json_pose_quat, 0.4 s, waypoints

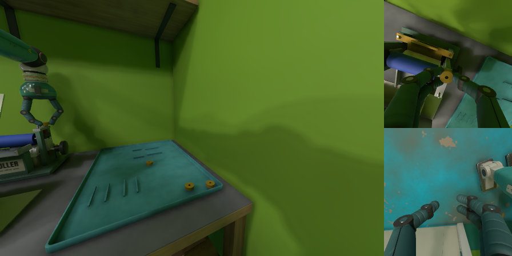R -83 -336 347, 0 0 -100, 34 94 0, 33, tips 0 -26 146, 12 24 147, -12 24 147. L 105 825 974, 0 0 -100, 100 1 0, 13, tips 0 15 145, 12 -16 146, -12 -15 146. Base. Head 46 11. Camera 171 67 1046, 68 70 -19, 72 -70 0
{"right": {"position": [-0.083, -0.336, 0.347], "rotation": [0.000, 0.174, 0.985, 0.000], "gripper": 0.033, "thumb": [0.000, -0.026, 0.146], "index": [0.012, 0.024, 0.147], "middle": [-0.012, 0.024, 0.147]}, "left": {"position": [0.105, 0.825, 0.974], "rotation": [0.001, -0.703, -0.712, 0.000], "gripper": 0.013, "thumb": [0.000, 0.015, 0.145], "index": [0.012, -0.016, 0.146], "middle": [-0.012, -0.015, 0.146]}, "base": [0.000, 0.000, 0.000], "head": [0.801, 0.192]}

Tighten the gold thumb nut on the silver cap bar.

{"left": {"position": [0.103, 0.823, 0.975], "rotation": [-0.001, -0.946, -0.323, -0.001], "gripper": 0.000, "thumb": [0.000, -0.009, 0.133], "index": [0.012, 0.004, 0.138], "middle": [-0.012, 0.004, 0.138]}, "head": [0.801, 0.191]}
